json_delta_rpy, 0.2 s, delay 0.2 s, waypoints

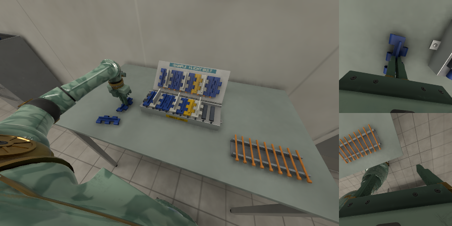R 383 -457 1100, 1 0 -100, 0 -100 0, 110. L 474 485 879, 1 -1 -100, 9 -100 1, 4. Base. Head 26 49. Camera 149 34 1340, 59 29 -75, 44 -90 0

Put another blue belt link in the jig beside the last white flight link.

{"right": {"position": {"x": -0.1, "y": 0.1, "z": 0.5}, "rotation": {"roll": 0.4, "pitch": -0.4, "yaw": -0.2}}, "left": {"position": {"x": 1.1, "y": -6.8, "z": 44.9}, "grip": 0.00}, "base": {"forward": 0.1, "left": -0.3, "turn_left": 0.0}, "head": {"pan": -0.6, "tilt": -0.2}}
